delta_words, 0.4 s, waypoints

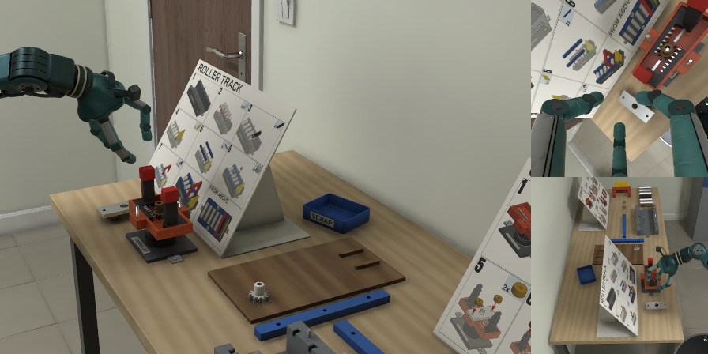R -253 482 1316, 40 88 25, -75 47 -46, 53, tips 0 -35 153, 30 18 153, -30 18 152. Base. Camera 646, 0 38 92, 100 -1 0

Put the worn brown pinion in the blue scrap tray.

R right 64 down 5 near 94 tipnear 14 cw 2 tipleft 24 open 1t500500500i501500500m499500501 B500500500
